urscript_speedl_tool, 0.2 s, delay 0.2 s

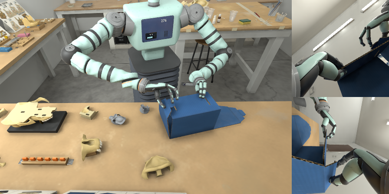R 79 475 487, 49 48 -73, 82 -54 19, 38, tips 13 8 105, 18 46 106, 3 71 105. L 228 514 552, -18 30 -94, -9 94 32, 0, tips 18 -35 103, 18 -46 105, 6 -49 106. Base. Camera 655, -3 67 74, 100 4 0

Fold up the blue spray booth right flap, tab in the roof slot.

speedl(in_tool([0.002, 0.001, 0.001, 0.02, -0.01, -0.04]), a=5) # right
rq_move(142) # right
set_thumb([0.000, 0.000, 0.000]) # right
set_index([0.003, 0.027, 0.005]) # right
set_middle([0.000, 0.000, 0.000]) # right
speedl(in_tool([0.000, 0.000, 0.000, 0.00, 0.00, 0.00]), a=5) # left
rq_move(255) # left
set_thumb([0.000, 0.000, 0.000]) # left
set_index([0.000, 0.000, 0.000]) # left
set_middle([0.000, 0.000, 0.000]) # left
set_base([0.000, 0.000, 0.00])
